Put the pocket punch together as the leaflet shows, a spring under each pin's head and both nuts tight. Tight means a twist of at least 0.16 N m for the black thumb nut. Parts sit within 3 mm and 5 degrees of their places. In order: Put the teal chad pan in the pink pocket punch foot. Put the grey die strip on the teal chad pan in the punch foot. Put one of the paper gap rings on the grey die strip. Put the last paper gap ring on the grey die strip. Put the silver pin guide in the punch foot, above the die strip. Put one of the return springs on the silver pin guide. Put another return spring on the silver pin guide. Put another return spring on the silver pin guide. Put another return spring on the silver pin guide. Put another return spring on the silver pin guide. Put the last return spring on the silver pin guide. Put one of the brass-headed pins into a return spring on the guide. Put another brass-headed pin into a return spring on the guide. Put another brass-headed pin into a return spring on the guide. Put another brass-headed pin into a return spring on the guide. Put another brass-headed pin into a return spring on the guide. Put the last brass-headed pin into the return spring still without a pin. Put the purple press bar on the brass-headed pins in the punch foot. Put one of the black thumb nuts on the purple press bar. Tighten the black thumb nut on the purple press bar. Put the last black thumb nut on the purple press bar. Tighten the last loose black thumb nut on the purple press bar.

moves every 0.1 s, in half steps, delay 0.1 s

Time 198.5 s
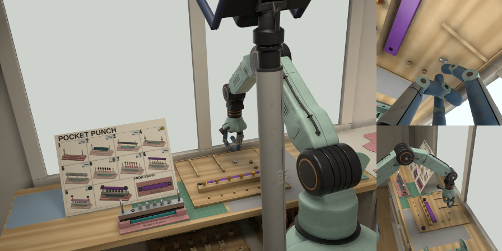C523 R538678595500600500465500594020t500528601i511506647m488507647e558569524

Rt500496507i505503502m496503502
Rt500475533i522513506m479512506
Rt500435548i542524505m458524505
Rt500405534i550529498m450529498
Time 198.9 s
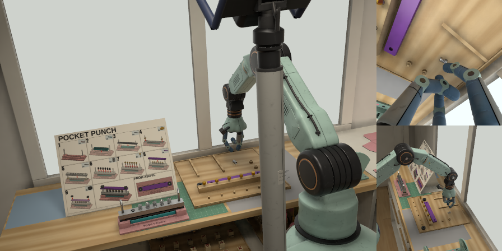C523 R538678595500600500465500594026t500521615i518510650m482510650e558569524

Rt500427513i539523494m461523494
Rt500452495
Rt500480495
hold
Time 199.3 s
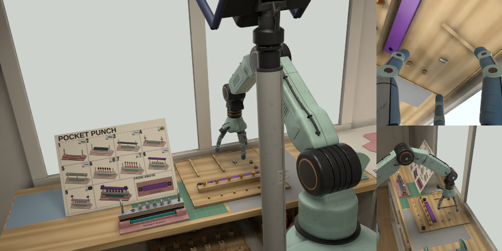C523 R538678595500600500465500594137t500428650i568540648m432539648e558569524

Rt500500499i499499499m501499499
Rt500512499i490494499m510494499
hold
Rt500510499i491495499m509495499
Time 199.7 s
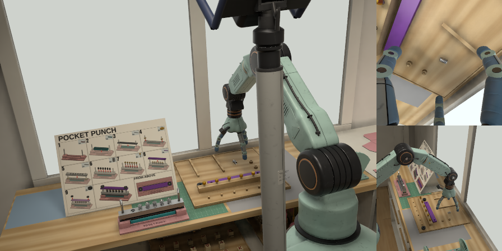C523 R538678595500600500465500594137t500423647i566538647m434538647e558569524

Rt500507500i490494500m510495500
Rt500505500i489494500m510494500
Rt500505500i489494500m511494500
Rt500506500i490494500m510494500
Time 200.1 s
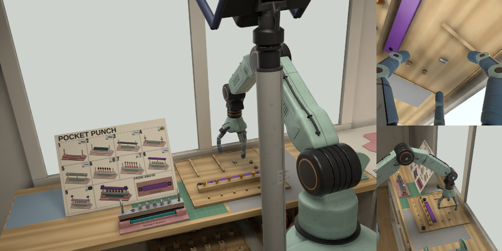C523 R538678595500600500465500594109t500435647i553531647m447531647e558569524

Rt500507500i490494500m510494500
Rt500508500i490494498m510494498
Rt500509500i490494494m510494494
Rt500509500i490494490m510494490
